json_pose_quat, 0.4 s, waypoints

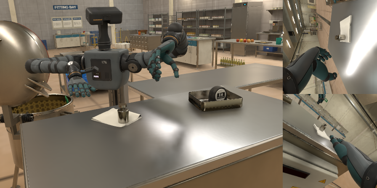R 470 97 1176, 34 27 -90, 70 57 43, 28, tips 55 104 74, 26 141 101, 4 154 102, -18 145 98, -40 123 86. L 517 469 1320, 55 45 -70, -64 77 -1, 58, tips 15 -10 124, 21 -83 126, 4 -84 125, -13 -84 122, -28 -86 109. Camera 1368 670 1509, -91 -32 -28, -32 95 -4
{"right": {"position": [0.470, 0.097, 1.176], "rotation": [0.096, 0.419, 0.881, 0.199], "gripper": 0.028, "thumb": [0.055, 0.104, 0.074], "index": [0.026, 0.141, 0.101], "middle": [0.004, 0.154, 0.102], "ring": [-0.018, 0.145, 0.098], "little": [-0.040, 0.123, 0.086]}, "left": {"position": [0.517, 0.469, 1.320], "rotation": [0.365, -0.315, 0.866, 0.129], "gripper": 0.058, "thumb": [0.015, -0.010, 0.124], "index": [0.021, -0.083, 0.126], "middle": [0.004, -0.084, 0.125], "ring": [-0.013, -0.084, 0.122], "little": [-0.028, -0.086, 0.109]}}

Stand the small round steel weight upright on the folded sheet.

{"right": {"position": [0.471, 0.095, 1.177], "rotation": [0.096, 0.418, 0.881, 0.198], "gripper": 0.029, "thumb": [0.056, 0.104, 0.074], "index": [0.027, 0.144, 0.097], "middle": [0.004, 0.153, 0.103], "ring": [-0.017, 0.145, 0.098]}, "left": {"position": [0.468, 0.491, 1.324], "rotation": [0.361, -0.316, 0.868, 0.130], "thumb": [0.015, -0.009, 0.124], "index": [0.021, -0.084, 0.126], "middle": [0.004, -0.085, 0.126], "ring": [-0.013, -0.083, 0.122]}}
